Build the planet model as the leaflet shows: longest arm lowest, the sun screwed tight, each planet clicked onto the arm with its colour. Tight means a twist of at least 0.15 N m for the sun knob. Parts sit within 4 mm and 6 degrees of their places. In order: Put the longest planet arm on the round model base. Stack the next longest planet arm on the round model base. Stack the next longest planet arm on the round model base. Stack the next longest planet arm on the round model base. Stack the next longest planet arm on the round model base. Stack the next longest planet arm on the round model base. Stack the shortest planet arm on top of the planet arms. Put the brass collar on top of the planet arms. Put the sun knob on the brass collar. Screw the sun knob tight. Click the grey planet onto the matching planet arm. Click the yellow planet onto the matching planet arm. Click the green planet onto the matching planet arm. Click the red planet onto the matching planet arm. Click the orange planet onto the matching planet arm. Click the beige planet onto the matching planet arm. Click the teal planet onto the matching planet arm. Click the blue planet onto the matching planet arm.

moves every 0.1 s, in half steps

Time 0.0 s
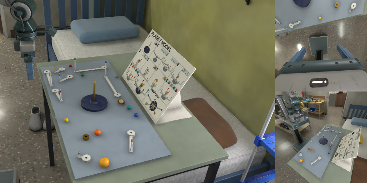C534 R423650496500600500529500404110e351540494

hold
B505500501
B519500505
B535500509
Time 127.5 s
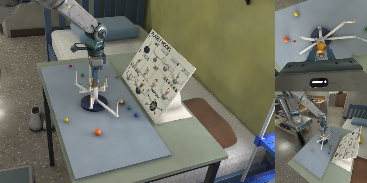C534 R476682539500600500478500598033e426570491

R500502500500592500467
R500504500500616500500
R500504500500622500500
R500506500500622500500
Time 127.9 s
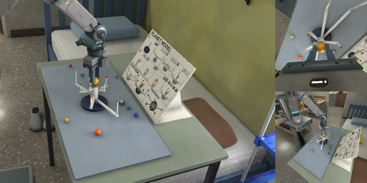C534 R476682539500600500555500584032e423567498

R500506500498622499500
R500504500498620499500
R499504502500620500500
R499504502500622500500
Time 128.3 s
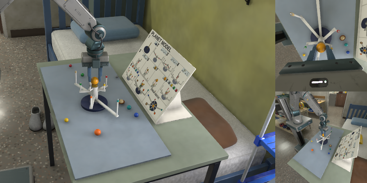C534 R476682539500600500599500514032e420564506

R499504502500622500500
R501504502500622500500
R501504502500620500500
R502504501500620500500
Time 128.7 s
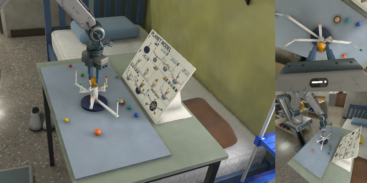C534 R476682539500600500575500434032e417563514

R502504501500620500500
R502504501500622500500
R502504501500622500500
R502504501500622500500
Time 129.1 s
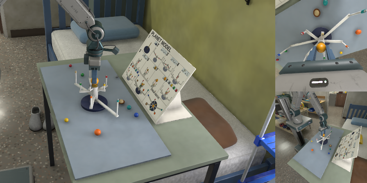C534 R476682539500600500500500400032e415563522

R502504501498620499500
R502504501498620499500
R502504501498618499500
R502506501498602499500
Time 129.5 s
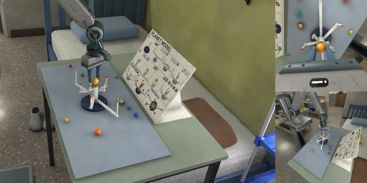C534 R476682540500600500426500433032e412563530

R502506499500582500500
R502506499500564500500
R501506498500554500500
R501506498498542499500
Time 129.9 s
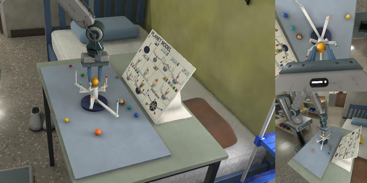C534 R476682540500600500405500470033e411565535

R500506500498528499500
R500506500500516500500
hold
hold
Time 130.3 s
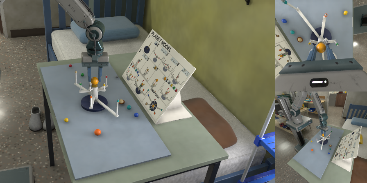C534 R476682540500600500402500479032e410565536

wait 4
R500502500500498500500
R500498500500496500514
R500498500500496500513
hold
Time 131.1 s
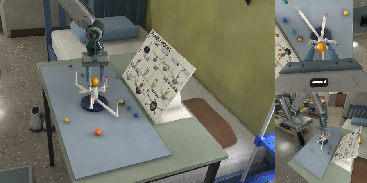C534 R476682540500600500403500478045e410565536

hold
hold
hold
R500490500
R500478500500498500500
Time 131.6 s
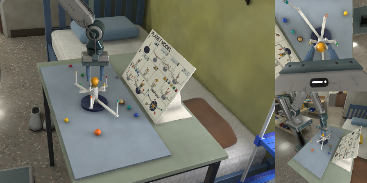C534 R476681540500600500403500477045e410564536

R503460505500494500500
R505452512500490500488
R511462526500478500500
R516486543500464500500
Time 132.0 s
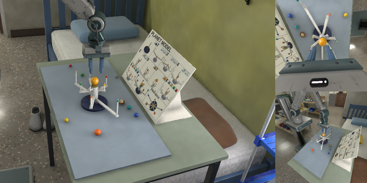C534 R477673543500600500406500466033e407562535

R523514563499446502500
R528536580500432500500
R534550594500420500500
R536554603500414500500
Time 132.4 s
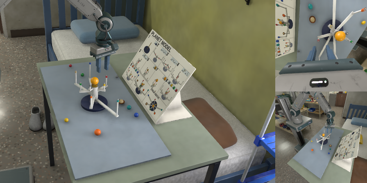C534 R483680560500600500434500425033e413569539

R536556607500410500500
R538556608502410501500
R539556606502410501500
R539556606502410499500
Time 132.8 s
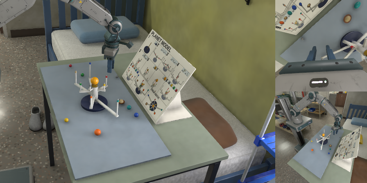C534 R491692582499600500492500400033e423586546

R536554603502414499500
R532548593501422498500
R528544573500436500500
R519540556500452500500
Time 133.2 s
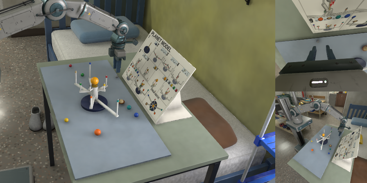C534 R497701599499600499542500409033e430607553

R512532531502474499500
R504524514502490499500
R501512502
R500508500
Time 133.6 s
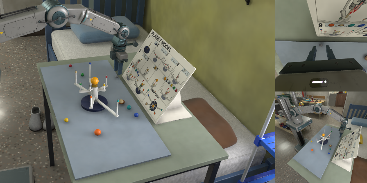C534 R498706602500600500549500413033e432616554

hold
hold
hold
R500506500
R498514499
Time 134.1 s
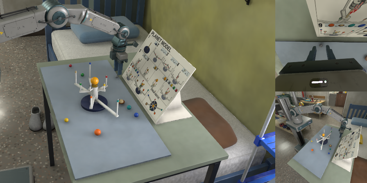C534 R498706602500600500549500413033e432616554

R496526499
R496530499
R496528501
R498520499
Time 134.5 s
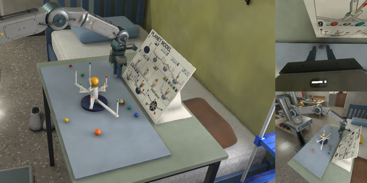C534 R498712602500600500549500413033e432619555

R498510499
hold
R500500500
R500500500500500500467
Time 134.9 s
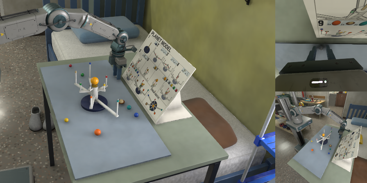C534 R498713602500600500549500413033e432619555

hold
hold
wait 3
R500488500
R501474498
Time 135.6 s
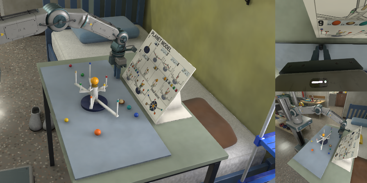C534 R498713602500600500549500413013e432619555

R497452491500498500500
R491440476500496500500
R482434451500490500500
R471440422500486500500
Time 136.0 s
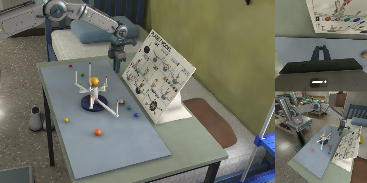C534 R496702597500600500552500414013e430605551

R463442401499482502500
R458442389499482502500
R457444387499480502500
R457444387499480502500
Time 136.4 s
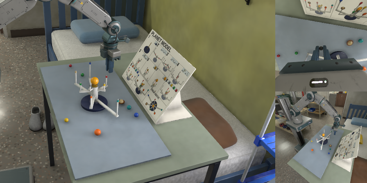C534 R488690576500600501562500422013e426582538

R457444387498480501500
R459444387498482501500
R458444389499480502500
R460446392500480500500
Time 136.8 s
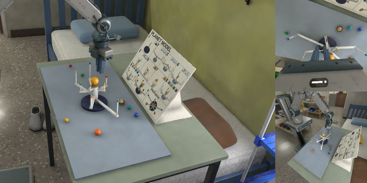C534 R479679553500600500573500431013e417565523

R465454404500484500500
R470468420499486502500
R480496442499490502500
R487520460499494502500
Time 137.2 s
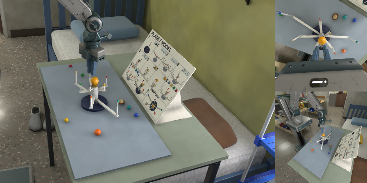C534 R473673536500600500579500439013e410557513

R494530479
R498526493500498500500
R499516498
hold
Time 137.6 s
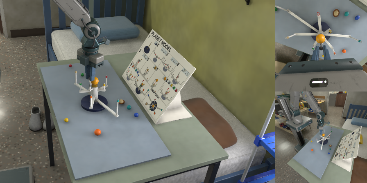C534 R472678534500600500580500441013e412558512

R500502500
hold
hold
hold
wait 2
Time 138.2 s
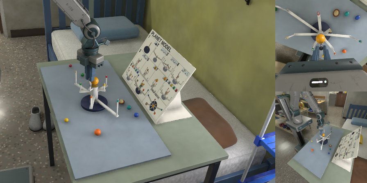C534 R472678534500600500580500441013e412558512

hold
R500508500
R500518500
R501522498
R501520498
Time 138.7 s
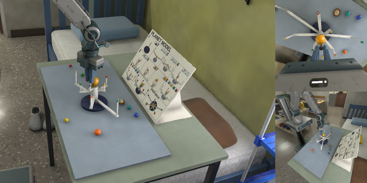C534 R472681534500600500580500441013e414559512

R500516500
R500512500
R500506500
hold
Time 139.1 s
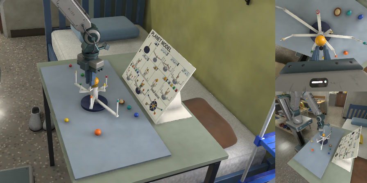C534 R472683534500600500580500441013e415561513

hold
R500500500500500500515
R500500500500500500512
hold
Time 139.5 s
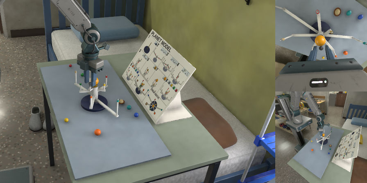C534 R472683534500600500580500441025e415561513

hold
R500500500
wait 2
R500490500
R498478499500500500511
R494472492500502500500
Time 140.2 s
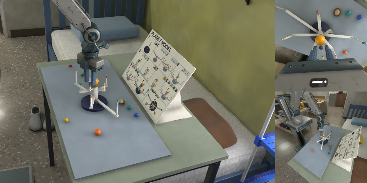C534 R472681534500600500580500441037e414560512

R487480481500504500500
R479502466500506500500
R468528455500510500500
R456552439500512500500
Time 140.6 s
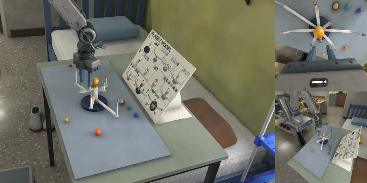C534 R467681528500600500578500437036e411557510

R445566425500516500500
R441572417500516500500
R441572419500516500500
R451564433500514500500
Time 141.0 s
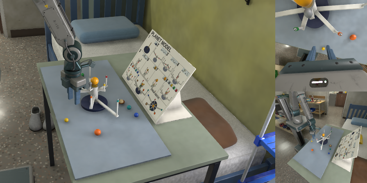C534 R456695512500600500570500429036e415559504

R462556447499512502500
R478542468
R491530487
R498514499
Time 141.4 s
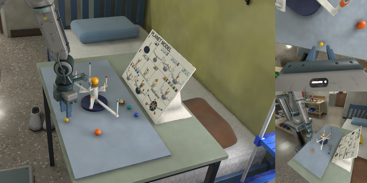C534 R451705504499600500566501425036e420564501

R499506502
hold
R500500500
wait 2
R500506500
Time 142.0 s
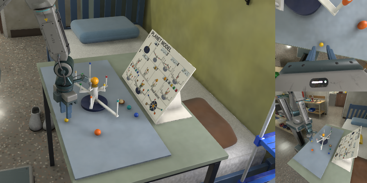C534 R451706505499600500566501425036e421564501

R500516500
R500528500
R500536500
R500530500
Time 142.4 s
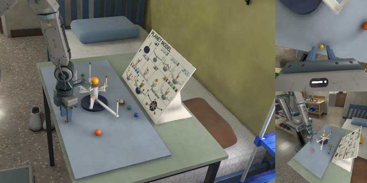C534 R451712505499600500567501425036e424568502

R500520500
R501510498
hold
R500502500
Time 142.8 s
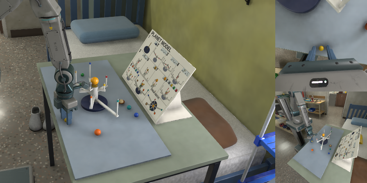C534 R451714504499600500567501425036e426570502

hold
R500500500501500498464
hold
hold
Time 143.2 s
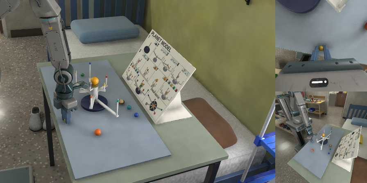C534 R451714504500600500567500425016e426570502

hold
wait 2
R500490500
R500478500
R500456500
